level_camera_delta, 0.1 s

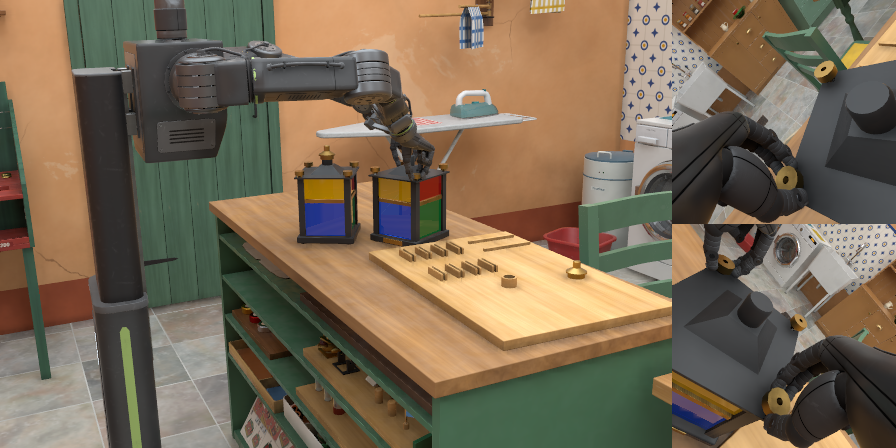R 184 381 1830, 0 100 0, 76 -1 65, 17, tips 11 24 104, 20 54 105, 5 53 104, -8 34 48, -18 34 43. L 171 381 2005, 0 100 0, -98 0 -19, 18, tips 14 -23 105, 20 -53 105, 5 -55 105, -8 -34 48, -18 -34 43. Base. Camera 572, -1 26 96, 100 3 0

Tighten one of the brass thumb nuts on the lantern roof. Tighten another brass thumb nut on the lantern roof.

R499499503500539500485t507510497i499495499m500498499r500500500l500500500 L500500501500539500485t498488497i500504499m500504499r500500500l500500500 B500500500
